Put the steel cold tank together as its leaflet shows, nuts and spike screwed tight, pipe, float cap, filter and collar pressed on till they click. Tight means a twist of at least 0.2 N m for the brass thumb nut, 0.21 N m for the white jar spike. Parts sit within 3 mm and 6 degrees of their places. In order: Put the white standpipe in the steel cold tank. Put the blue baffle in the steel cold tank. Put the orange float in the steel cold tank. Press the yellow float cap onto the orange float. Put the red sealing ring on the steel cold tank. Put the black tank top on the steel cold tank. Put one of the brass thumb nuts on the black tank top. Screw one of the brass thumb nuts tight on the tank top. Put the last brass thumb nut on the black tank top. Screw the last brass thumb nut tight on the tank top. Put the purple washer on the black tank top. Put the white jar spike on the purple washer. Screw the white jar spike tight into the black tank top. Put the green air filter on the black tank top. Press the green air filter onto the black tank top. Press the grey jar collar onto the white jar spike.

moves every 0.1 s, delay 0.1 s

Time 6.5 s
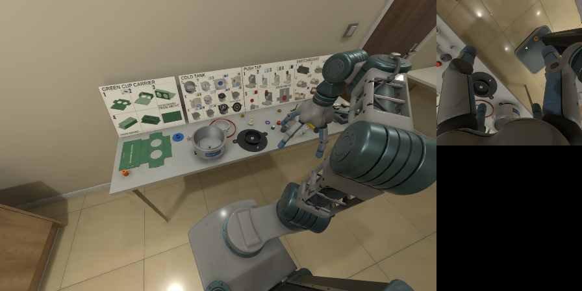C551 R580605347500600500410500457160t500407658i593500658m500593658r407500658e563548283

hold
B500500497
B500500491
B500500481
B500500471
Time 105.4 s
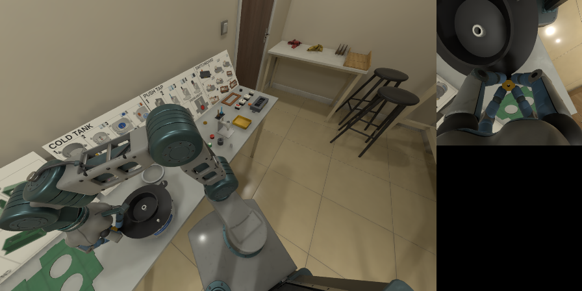C551 R413637271499600500448500415021t500479657i519500657m500519658r479500658e478553299

R501499502500558500500
R502499502500558500500
R502499502500557500500
R502499502500557499500t500507497i485501492r518501491
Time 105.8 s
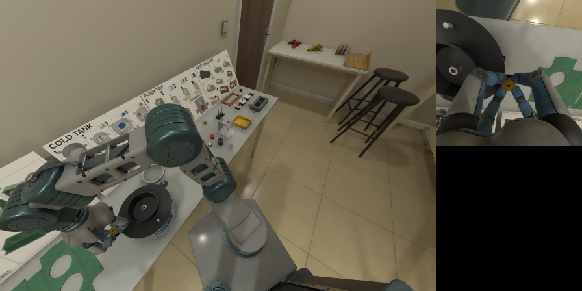C551 R413637271499600500402499481021t500479657i519500657m500519658r479500658e478552298

R502498501500558499500i484501492r517501491
R502498501500558500500i484501492r517501491
R502498500500557500500i484502492r517502491
R502498500500557500500i484502492r517502492
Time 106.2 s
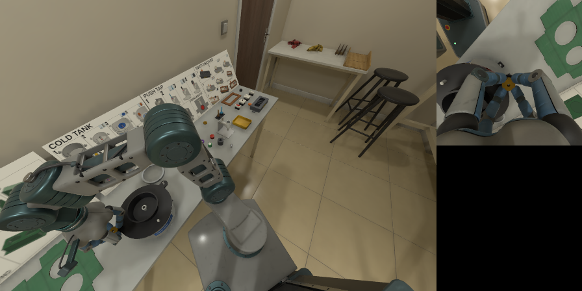C551 R413637271500600500414500551021t500479657i519500658m500519658r480500658e478552298

R502498500500557500500i484502492r517502492
R502498500500557500500i484502492r517502492
R502499500499557500500i484502492r517502491
R502499499500557500500i484502492r517502491
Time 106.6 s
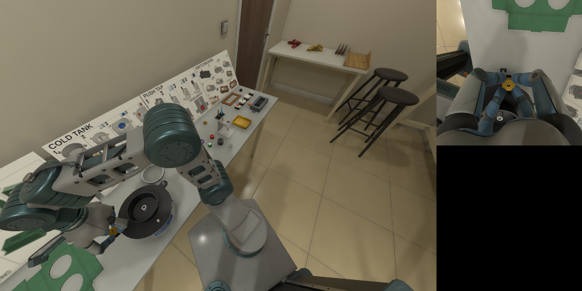C551 R413637271500600500490500599021t500478657i519500658m500519657r480500658e478551297

R502499499500557500500i484502492r517502491
R502499499500557500500i484502492r517502492
R501499499500554500500i484502492r517502492
R501499499500535500500i484503492r517503492
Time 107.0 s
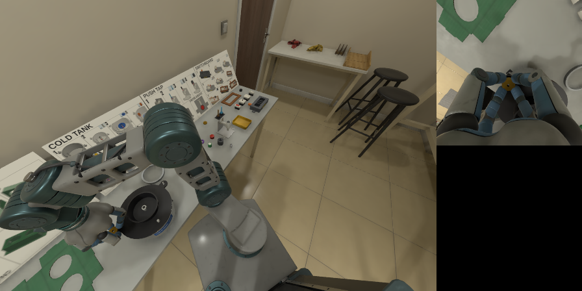C551 R413637271500600500566500575021t500478657i519500658m500518657r480500658e478550296

Ri484503492r517503491
Ri484503492r517503491
Ri484503492r517503491
Ri484503492r517503491
R500499499500498500500t500504498i492501496m500493496r509501496
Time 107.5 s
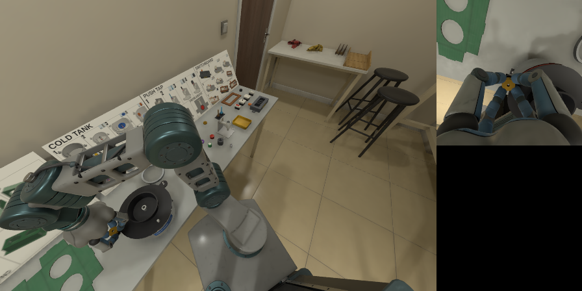C551 R413637271500600500586500551021t500478657i519500658m500518657r480500658e478550296

R500499499500494500500t500499500i499500500m500499500r499500500
R500499499500480500500t500498500i502500500m500502500r498500500
R501499499500461500500t500496500i504500500m500504500r496500500e500503504
R500499499500448500500
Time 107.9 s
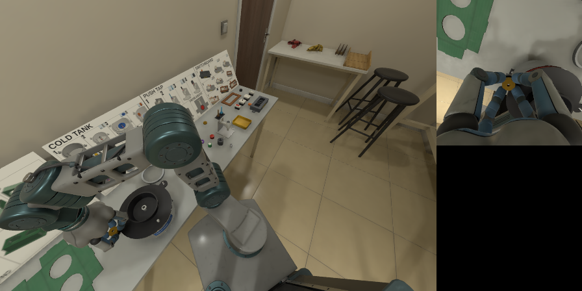C551 R413637271500600500579500561024t500477657i521500658m500520658r478500658e478550296

R500499500500443500500t500499500
R500500500500442500500t500501500
R500501501500442500500t500501500i502500500m500503500r498500500
R500500501500442500500
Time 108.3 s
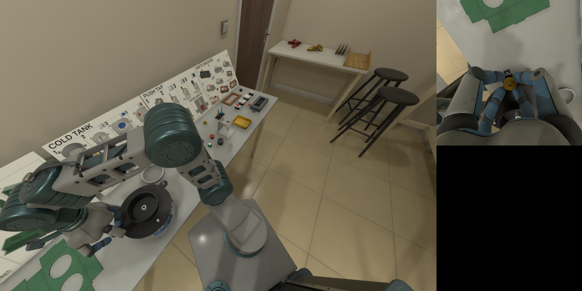C551 R413636271500600500512500599029t500475657i524500658m500523657r475500658e478551297

R500499500500443500500t500499501
R500499500500443500500
R500500500500442500500
R500500500500442500500
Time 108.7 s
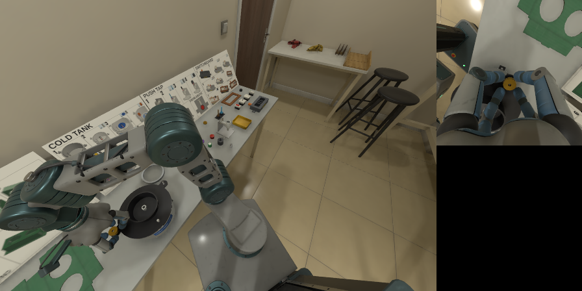C551 R413636271500600500435500576032t500474658i526500658m500526657r474500658e478551298

R500500500500443500500
R501500500500443500500
R501500500500442500500
R500500500501442500500
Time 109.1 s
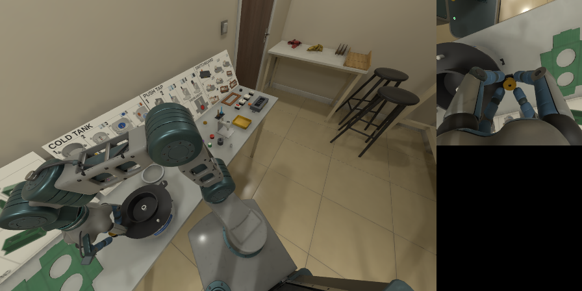C551 R413636271500600500400500503032t500474658i526500658m500526657r474500658e478552298

R500500500501442500500
R500500500500443500500
R500500500500443500500
R500500500500443500500
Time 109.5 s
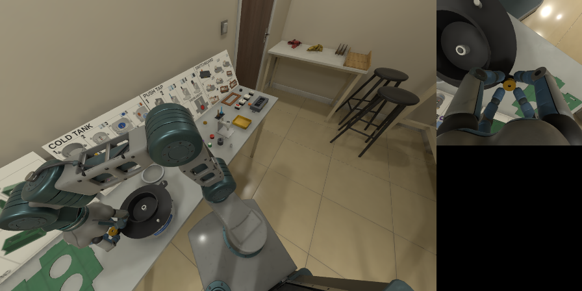C551 R413636271500600500431500428032t500474658i526500658m500526657r474500658e478552298

R500500500500442500500
R500500500500442500500
R500500500500442500500
R500499500500443501500
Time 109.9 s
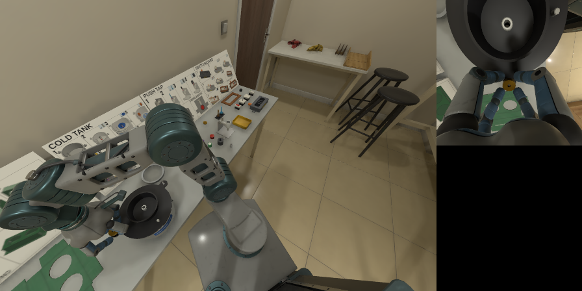C551 R413636271500600499507499400032t500474658i526500658m500526657r474500658e478552298

R501499500500443501500
R501500500501442500500
R501500500501442500500
R500500500500443500500
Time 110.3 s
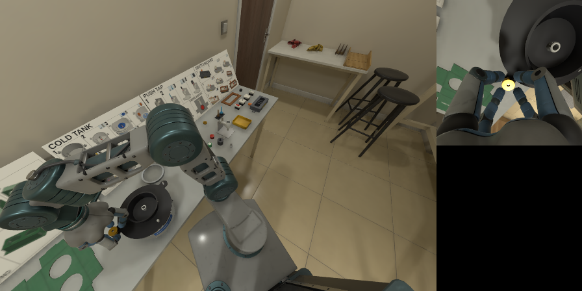C551 R413636271500600500578500438032t500474658i526500658m500526657r474500658e478553298

R501499501500443500500
R500500500500455500500
R500500500500477500500
R500500500500493500500
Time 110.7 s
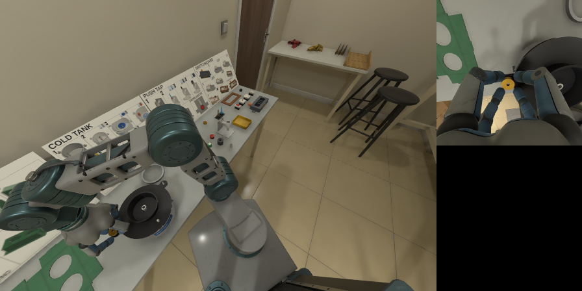C551 R414636271500600500600500504032t500474658i526500658m500526657r474500658e478553298

hold
hold
R500500500500503501500t500506500i494500500m500495500r506500500
R500500500500505501500
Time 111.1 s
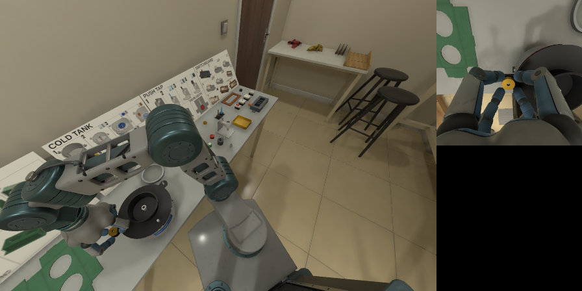C551 R414636271500600500599500516032t500474658i526500658m500526657r474500658e478553299

R500499500500507500500t500506500i494500500m500495500r506500500
R500500500500511499500t500501499i494500499m500495500r506500499
R501500500500528500500t500500499i499500499m500495500r501500499
R501500500500546500500t500504498i496500498m500499499r503500498
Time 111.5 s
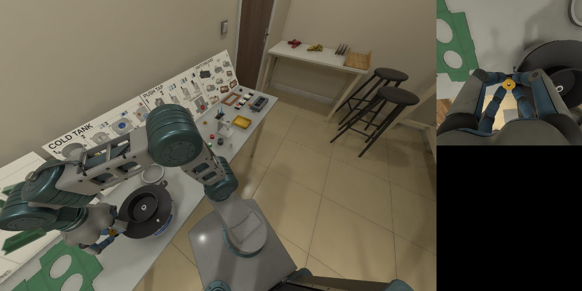C551 R413636271500600500600500508024t500478659i521500658m500521658r478500658e478553299

R500500500500556500500t500509497i491500496m500494497r508500496e500503502
R500500500500558500500t500512496i485500494m500489494r515500494e500503502
R501500501500558500500t500513494i482500491m500485492r517500492e501500500
R501500501499557500500i484500492
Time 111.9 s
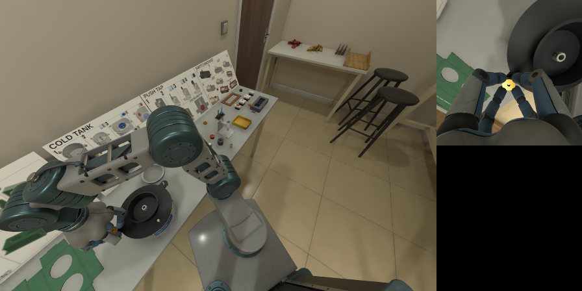C551 R413637271500600500578500437022t500479658i520500658m500520657r479500658e478554299

R501500501500557500500
R501499501500557500500t500511495r517500492
R501499501500558499500
R501500501500558499500
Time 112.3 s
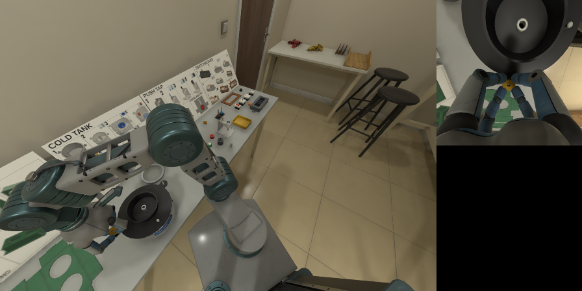C551 R413636271499600500507500400021t500480657i519500658m500520657r479500658e478552299

R501500501500558500500
R501500501500557500500
R501500501500557500500
R501500501500557500500
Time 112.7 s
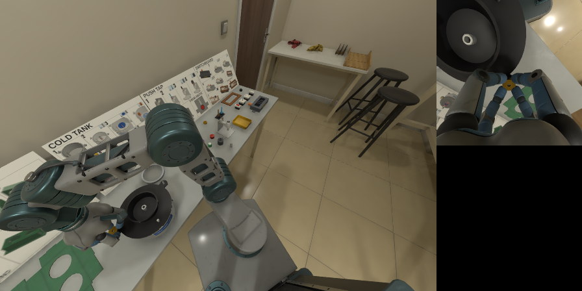C551 R413636271500600500431500428021t500480657i519500658m500520657r479500658e478552298

R501500501500558500500
R501500501499558500500
R502499501499557500500
R502499501500557499500
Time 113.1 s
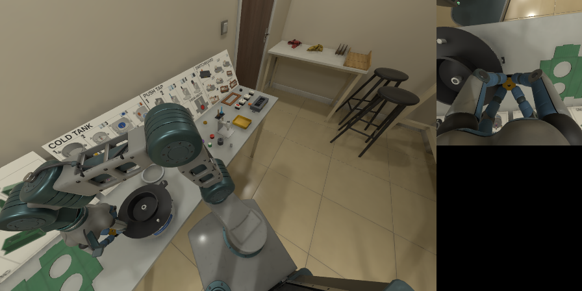C551 R413636271499600500400499502021t500480657i520500658m500520657r480500658e478551298

R502499501500558499500
R502499501500558500500i483500492m499484492e500501502
R502499501500557500500
R502499501500557500500
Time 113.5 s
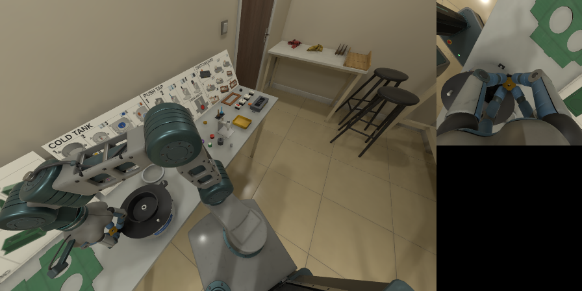C551 R413636271500600500434500575021t500480657i520500658m500520657r480500657e478551298

R502499500500557500500
R502499500500558500500
R502499500500558500500
R502499500500557500500
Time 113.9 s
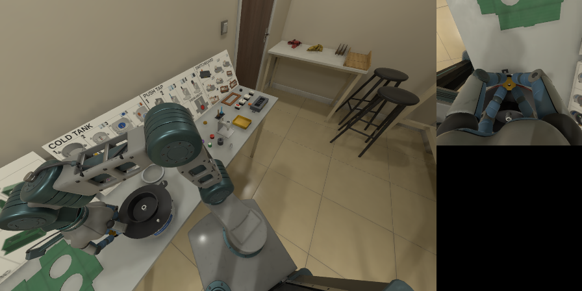C551 R413636271500600500511500599021t500480658i520500658m500520657r480500657e478551297

R502499500500557500500
R502499500500553500500
R502499500500534500500
R502499500500514500500
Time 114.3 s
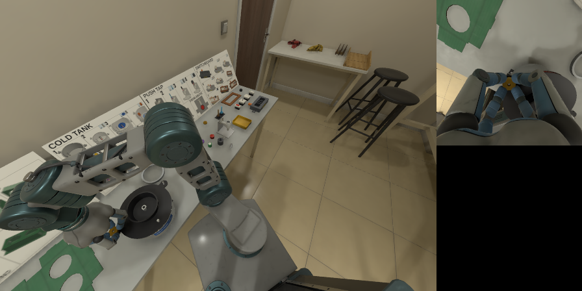C551 R413636271500600500579500561021t500480658i520500658m500519657r480500657e478551297

hold
hold
R501499500500495500500t500508497i487500494m500489495r512500495
R501499500500488500500t500503499i495500498m500496498r504500498
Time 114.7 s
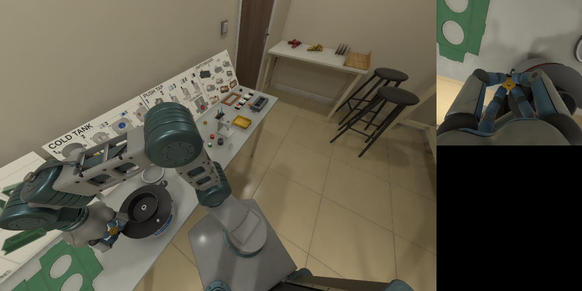C551 R414636271499600500586500550021t500479658i520500658m500519657r480500658e478550297

R501499499500472500500t500499500i501500500m500501500r499500500
R501499499500456499500t500497500i503500500m500503500r497500500
R501499499500447500500t500495500i505500500m500505500r495500500
R500500500500445500500t500495499i505500499m500506500r495500500
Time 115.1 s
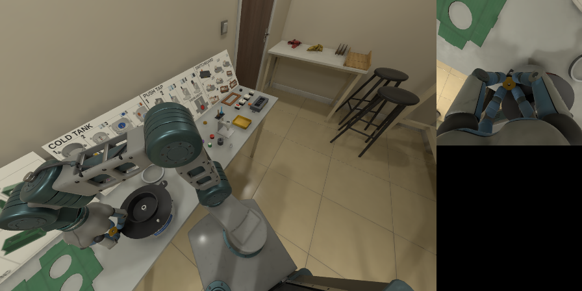C551 R413636271500600500563500578025t500477658i522500659m500521657r479500658e478551297

R500500500500445500500t500497499m500504500
R500500500500446500500t500500499i502500499
R500500501500446500500t500501500i500500499
R500500501500446500500i499500500
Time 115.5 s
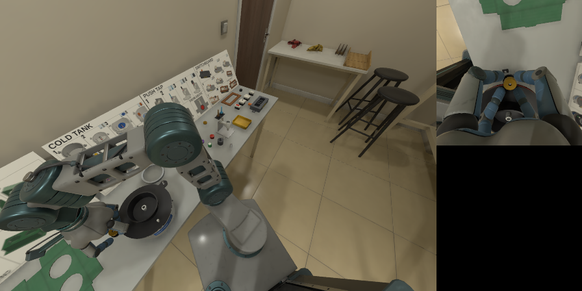C551 R414636271500600500489500599034t500473657i527500658m500526657r474500658e478551297

R500500500500446500500
R500500499500446500500
R500499500500446500500
R500499500500446500500
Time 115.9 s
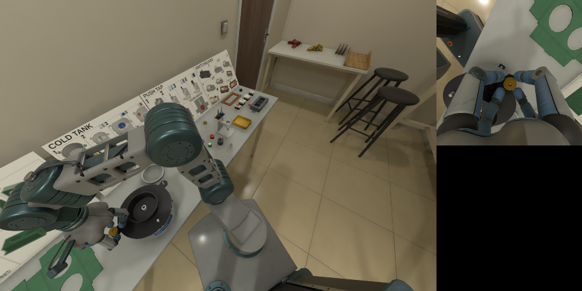C551 R414636271500600500422500563033t500474657i526500658m500526657r474500658e478551298

R500500500500446500500
R500500500500447500500
R500500501500447500500
R500500500500446500500
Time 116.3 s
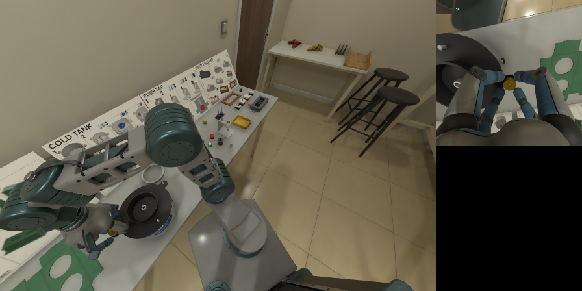C551 R413636271500600500400500499033t500474657i526500658m500526657r474500658e478552298

R500500500500446500500
R500499500500446500500
R501499500500446500500
R501500500500446500500
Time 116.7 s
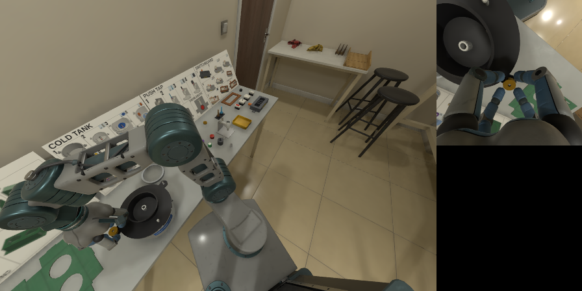C551 R413636271500600500436500423033t500474657i526500658m500526657r474500658e478552298

R500501500500446501500
R500501499500446501500
R500500499501446500500
R500500499501446500500
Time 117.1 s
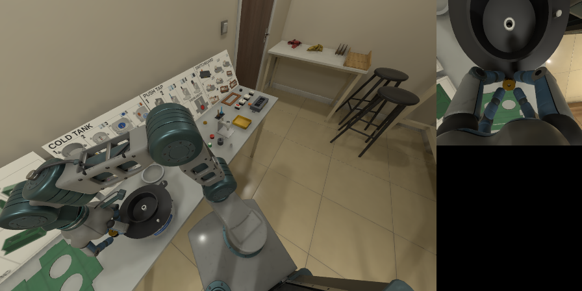C551 R414636271500600499509499400033t500474657i526500658m500526657r474500658e478552298

R500500500500447500500
R500499501500447500500
R500499501500446500500
R500500500500446500500
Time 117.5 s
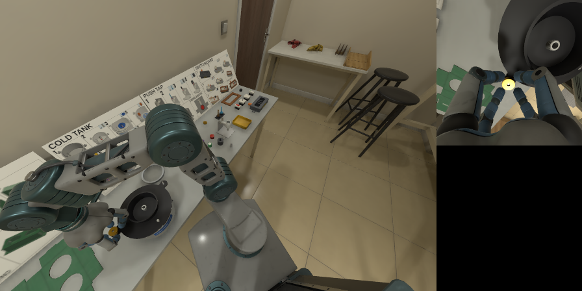C551 R413636271500600500576500435033t500474657i526500658m500526657r474500658e478552298

R500500500500446500500
R500500500500450501500
R500500500500468501500
R501500500500487500500
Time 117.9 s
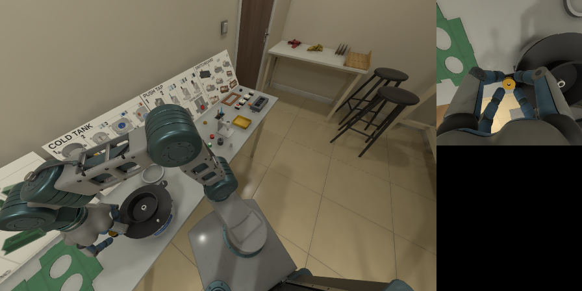C551 R413636271500600500600500506033t500474657i526500658m500526657r474500658e478553298

hold
R500500500
hold
R500500500500502500500t500505500i495500500m500496500r506500500
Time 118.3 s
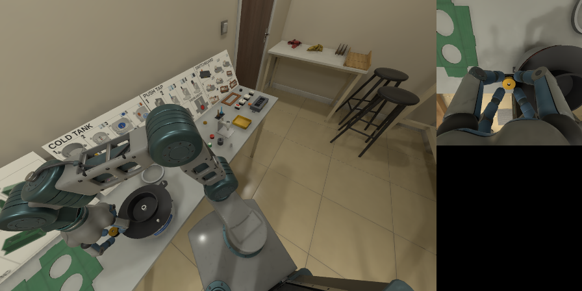C551 R413636271500600500598500518033t500474657i526500658m500526657r474500658e478553298

R500500500500503500500
R500500500500506500500t500505500i494500500m500496500r506500500
R500500500500508500500t500500499i494500500m500495500r506500500
R501500500500519500500i499500499r501500499
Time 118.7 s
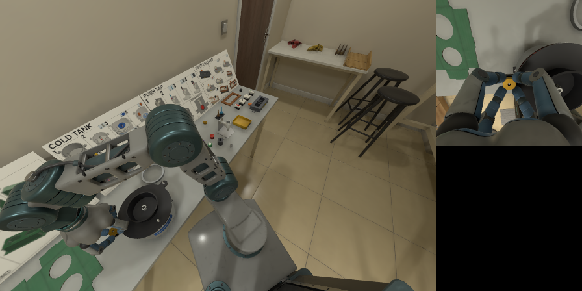C551 R413636271500600500599500511025t500478658i522500658m500522657r479500658e478553298

R501500500500538500500t500499500m500495500r501500499e501503502
R500500500500552500500t500505499i492500497m500496498r507500497
R500500501500557500500t500510496i484500493m500489494r516500493
R500500501500558500500t500516493i478500490m500483490r524500488
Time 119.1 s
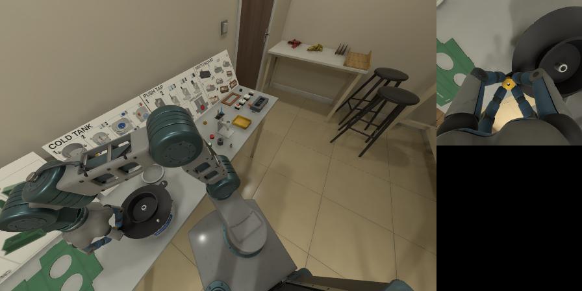C551 R413636271500600500590500456023t500477658i521500658m500520658r479500658e478554299

R500500501500558500500i479500489m500482490r524500487
R500500501500557500500
R501499501500557500500
R501499501500557500500r524499487
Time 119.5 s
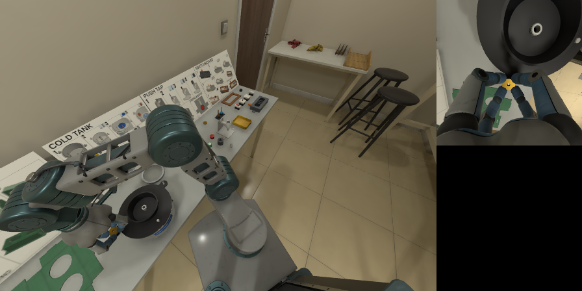C551 R413636271500600500529500404021t500479657i519500657m500519657r480500658e478553299

R501500501500558500500i480499489r524499487
R501500501500558500500
R502500501499557499500
R502500501499557499500
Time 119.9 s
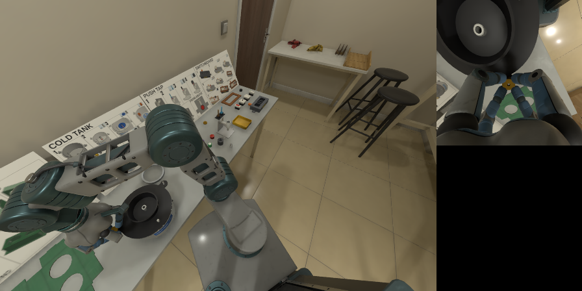C551 R413636271499600500449500414021t500479657i519500657m500519657r480500658e478553298

R502500501500557499500
R502499501500557500500i480499490m499482490r524499488
R502499501500557500500i480499490m499482490r524499488
R502499501500558500500i480499490m499482490r524499487
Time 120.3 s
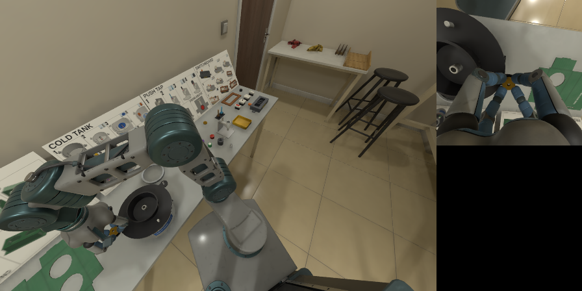C551 R413636271499600500402499479021t500479657i520500657m500519657r480500658e478552298

R502499500500558499500i479499489m499481490r524499487
R503499500499557499500i479499489m499481490r524499487
R503499500499557500500i479499489m499481490r524499487
R502499500500557500500i479499489m499481490r524499487
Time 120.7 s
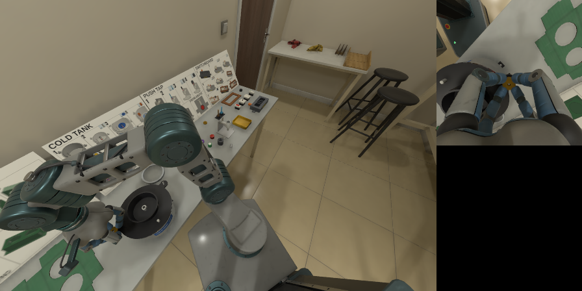C551 R413636271500600500419500558020t500479657i520500658m500519657r481500658e478552298

R502499500500557500500i478499489m499481490r523499487
R502499500500545500500i478499489m499481490r523499487
R502499500500523500500i478499489m499481490r523499487
R501499500500507499500i478498488m499481489r522499487
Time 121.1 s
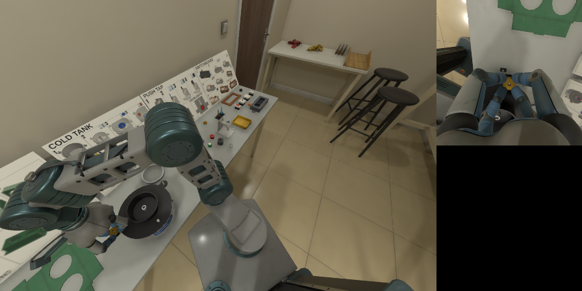C551 R413636271499600500475500597020t500480657i521500658m500519657r481500658e478551297

Ri478498488m499481489r522499488
Ri478498488m499481489r522498488
R501499500500504500500i478498488m499481489r522498488
R501499500500522500500i478498488m499481489r522498488
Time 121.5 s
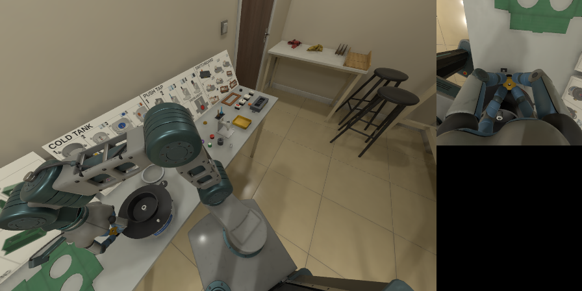C551 R413636271500600500477500597020t500480657i521500658m500519657r481500658e478551297

R501499500500538500500i478498488m499481489r522498488e501502502
R501499500500530500500i477498488m499481490r522498488
R501499500500513500500t500512494i477498488m499480489r522499488
Ri477499488m499480490r522499488
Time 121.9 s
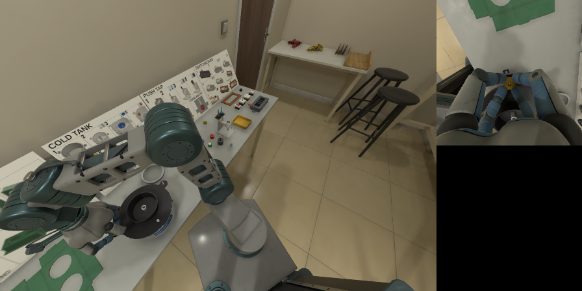C551 R413636271500600500514500599021t500480657i521500658m500520657r481500658e478551297

Ri477499488m499480489r522499488
Ri477499487m499480489r522499488
R501493502t500506497i488499494m499490495r511499494
R503481504t500499500i500500501m500499500r499500500
R506469514500501500500t500498500i502500500m500502500r498500500
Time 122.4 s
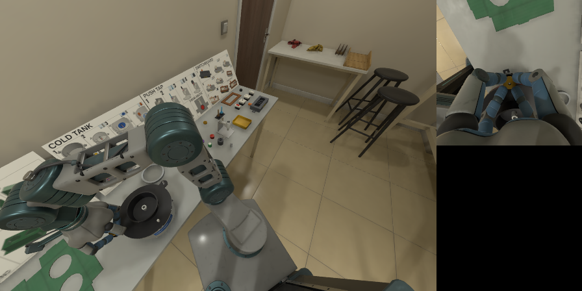C551 R414635272500600500514500599018t500481656i521500658m500518656r483500657e478551298

R511465527500498500500t500490502i512500501m500512502r486500502
R514471541500494500500t500490501i512500500m500513501r486500501
R518482550500490500500m500510501
R519492553500486499500t500496500r495500500
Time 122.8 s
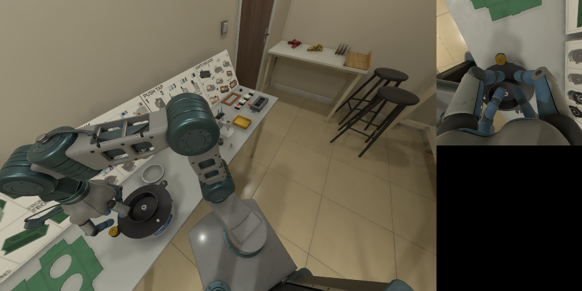C551 R418622284499600500509500600035t500472657i528500658m500527657r473500657e486549303

R519499550500483499500
R519503548501481500500
R518505547501481500500
R518507547500481500500
